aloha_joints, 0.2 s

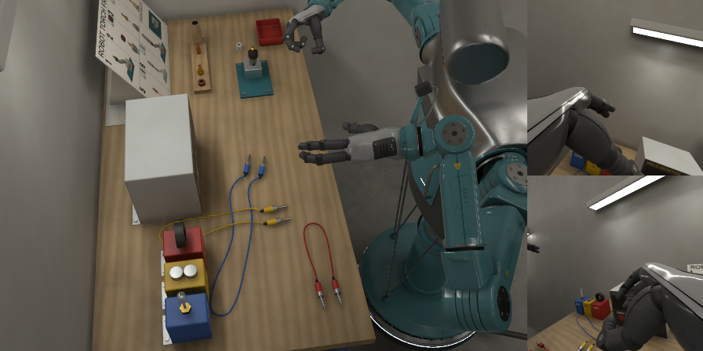R joints 2 76 27 131 119 -36 28, 420 -210 287, 5 87 -49, 92 16 36, 19, tips 17 23 106, 17 70 108, 6 44 74. L joints 111 60 -45 139 65 -91 123, 446 178 433, 59 -65 -48, -80 -56 -22, 96, tips 15 12 123, 21 -106 124, 4 -106 125. Torso joints 251. Base. Camera 617 845 1244, -4 -59 -80, -99 11 -3
[1.939, 1.043, -0.784, 2.421, 1.136, -1.590, 2.152, 1.00, 0.015, 0.012, 0.123, 0.021, -0.106, 0.124, 0.004, -0.106, 0.125, 0.027, 1.332, 0.463, 2.294, 2.071, -0.621, 0.488, 0.20, 0.017, 0.023, 0.106, 0.017, 0.070, 0.108, 0.006, 0.044, 0.074, 0.251, 0.000, 0.000, 0.000]

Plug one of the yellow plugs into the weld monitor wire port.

[1.932, 1.046, -0.785, 2.425, 1.132, -1.585, 2.153, 1.00, 0.015, 0.012, 0.123, 0.021, -0.106, 0.124, 0.004, -0.106, 0.125, 0.235, 1.423, 0.141, 2.250, 2.240, -0.521, 0.282, 0.19, 0.017, 0.023, 0.107, 0.018, 0.068, 0.108, 0.006, 0.044, 0.074, 0.253, 0.000, 0.000, 0.000]
